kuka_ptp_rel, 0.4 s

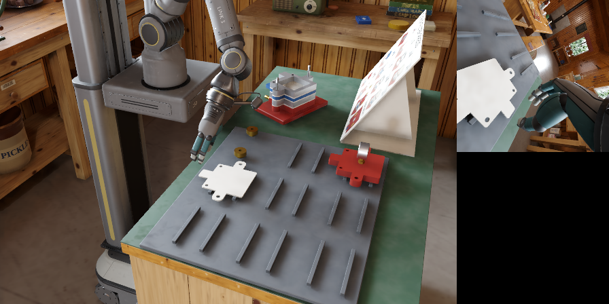R joints 8 28 -29 112 -42 40 84, 336 -319 77, -26 -1 -97, 0 -100 2, 38, tips 13 14 105, 18 64 106, 3 64 105. Torso joints 579. Base. Camera 726 -1108 657, -32 77 -55, 92 38 -1

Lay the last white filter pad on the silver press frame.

PTP_REL {A1 0.55, A2 0.32, A3 -0.02, A4 -0.50, A5 0.18, A6 -0.23, A7 -0.57}
GRIP(38.2)
SET_base({forward -0.1, left 4.8, turn_left -0.10})
